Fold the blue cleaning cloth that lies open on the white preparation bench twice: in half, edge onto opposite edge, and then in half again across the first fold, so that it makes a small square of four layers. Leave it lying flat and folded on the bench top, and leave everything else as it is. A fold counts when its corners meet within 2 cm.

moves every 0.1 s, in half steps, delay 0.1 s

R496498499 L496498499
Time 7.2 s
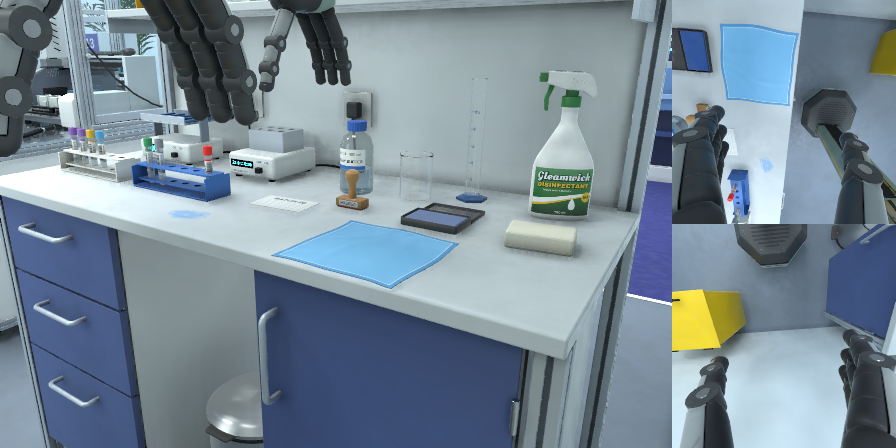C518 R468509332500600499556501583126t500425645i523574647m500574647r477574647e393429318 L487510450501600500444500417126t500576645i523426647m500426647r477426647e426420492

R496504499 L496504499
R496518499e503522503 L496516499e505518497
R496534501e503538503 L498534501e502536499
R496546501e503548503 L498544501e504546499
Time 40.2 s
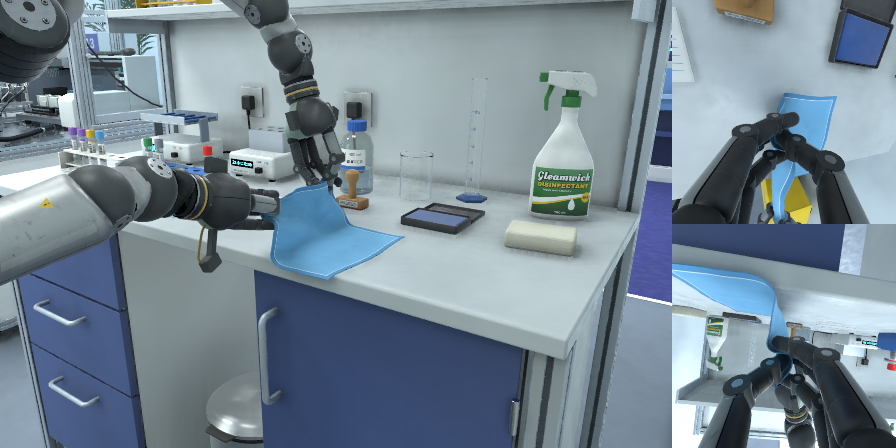C518 R474559449552534578415509552000t500498645i523496644m500513650r477496644e393551332 L496556486526595483580469449000t500500643i523507644m500486650r477504644e413445507

R520498481537522548500e492512508 L526498482505502505500
R520502479536522549500e504496495 L526500482503504505500
R520504479538522550500e500500500 L526504482503504505500
R520508479538522550500e497504503 L526508482505502505500
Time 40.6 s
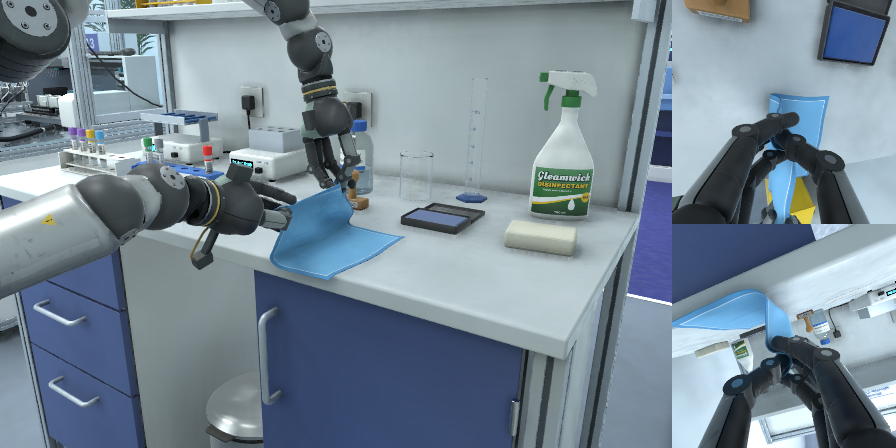C518 R479560445553531579431463562000t500498645i523496644m500513650r477496644e391553332 L502557483522596485580474446000t500500643i523507644m500486650r477504644e422447505

R520510481538520550500e499502504 L523510484505502505500
R520512481538520550500e501500502 L523512484503502505500
R520514481536520549500e498504506 L523512484503502503500
R519516483536520549500e498504508 L521518485503502503500
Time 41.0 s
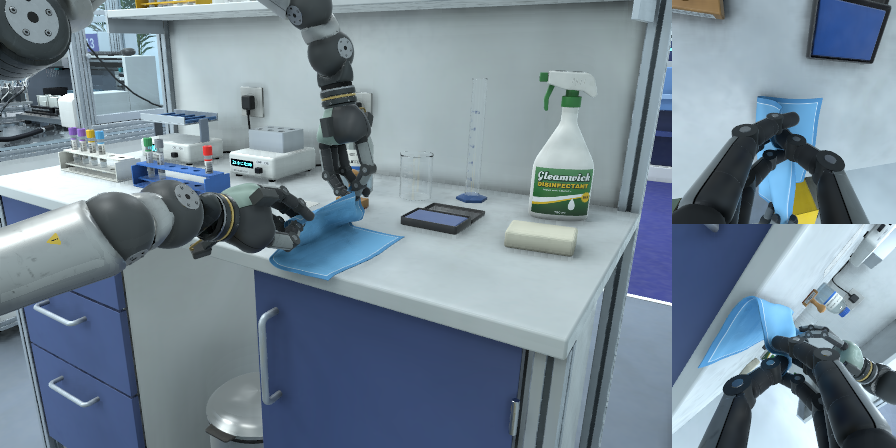C518 R483563441554530579458428556000t500498645i523496644m500513650r477496644e391553332 L507560479518598487580478444000t500500643i523507644m500486650r477504644e429449503

R517520484538518550500e501498504 L519520484503502503500
R517524482537518548500e501496502 L518526486503502503500
R517526484533516545500e504494499 L516530486503502503500
R512528487527514537500e509492498 L513530489
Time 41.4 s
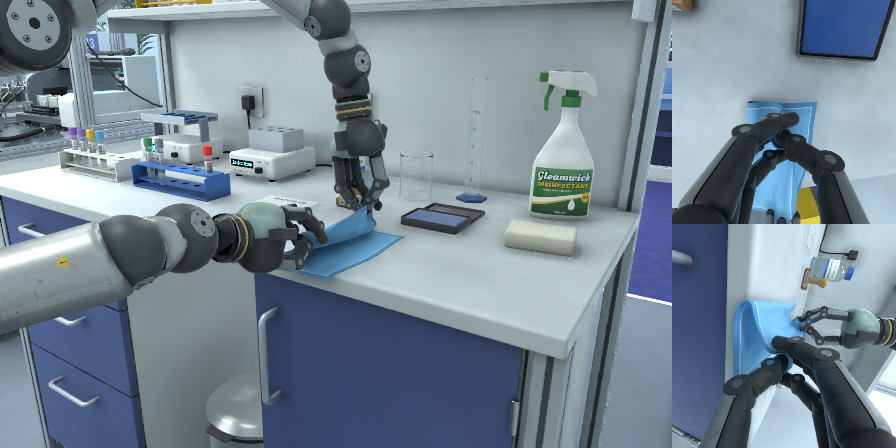C518 R488568438554528579496407536000t500499644i523496644m500514650r477496644e390554333 L512565476515598489580482442000t500500643i523507644m500486650r477503644e437454501

R509526490519510528500e503496503 L511526491
R504518493512506516500e500500508 L506518493
R499506498505502505500
hold
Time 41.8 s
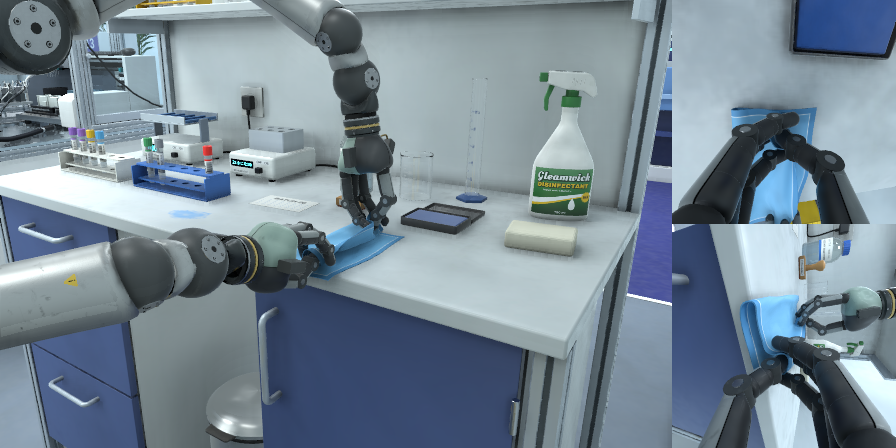C518 R491573436554527580516404523000t500499644i523496644m500514650r477496644e391553333 L515571474514598490580483442000t500500643i523507644m500486650r477503644e442459500

hold
hold
Rt500507496i500503501m500485494r500503501 Lt500496497i500495501m500514494r500497500
Rt500494499i500514502m500496496r500514502 Lt500508500i500484503m500504496r500487502
Rt500481501i500517502m500505497r500517502 Lt500520502i500475503m500495497r500479503
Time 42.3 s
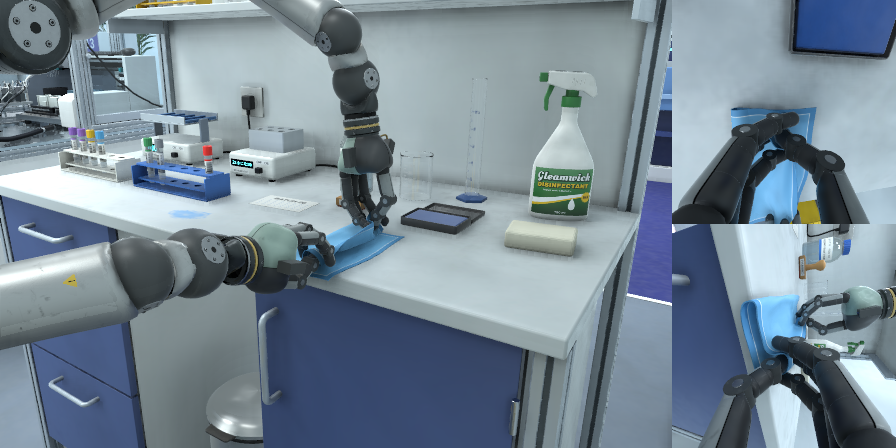C518 R490573436554528580516404523000t500498644i523498644m500514650r477497644e391553333 L515571474514598490579483442000t500500643i523505644m500486649r477502644e442459500

Rt500479501i500521502m500508497r500521502 Lt500522503i500481502m500492498r500481502
Rt500482501r500515501 Lt500519502i500485501m500491499r500486501
Lt500510500m500495500
Rt500490501 Lt500504500
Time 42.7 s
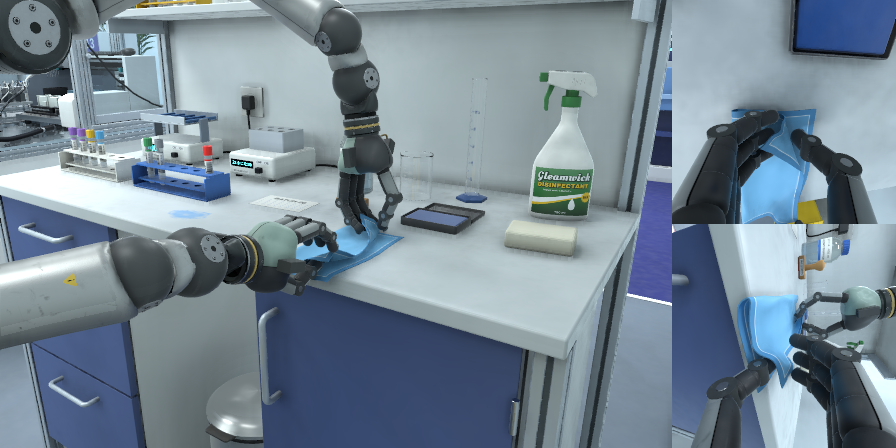C518 R490572436554527580515404523019t500483644i523519647m500520647r477519646e391553333 L515570474514598490580482442024t500521645i523482647m500479647r477481647e442459500

Rt500489501
Rt500489502
Rt500488503
Rt500488503
R499504498t500487503
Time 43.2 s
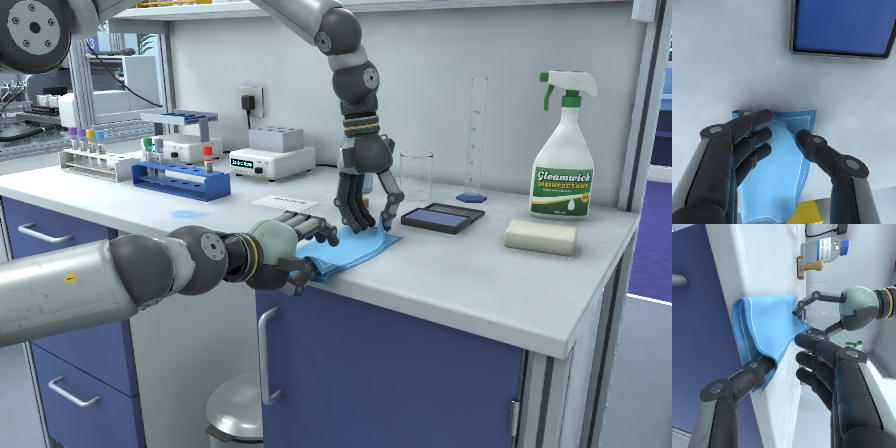C518 R490572436554527580515404522023t500481643i523521647m500521647r477521646e391553333 L515571474514598490580482442027t500523645i523479647m500479647r477479647e442459500

R501504496t500487503
R501502496t500487503
R502502494t500487503
R502500494t500487503
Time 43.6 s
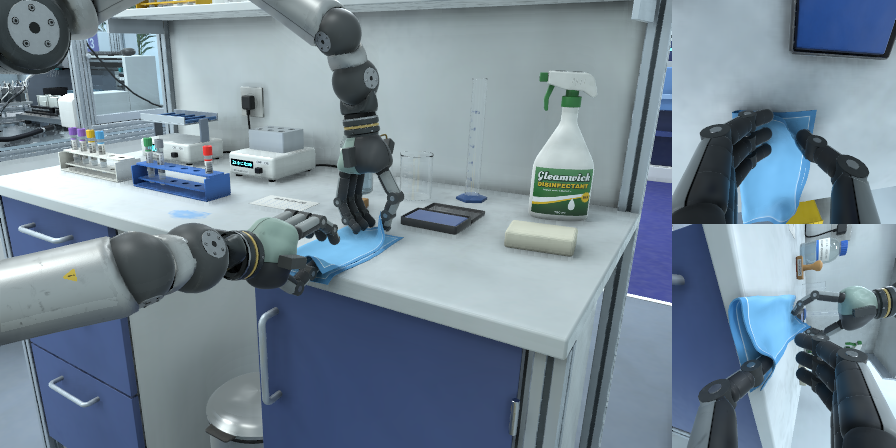C518 R491571436554527580515404523026t500478644i523521647m500521647r477521646e391553333 L515571474514598490580482442027t500523645i523479647m500479647r477479647e442459500

R502500494
R504500495
R501500496t500491502
R501500496
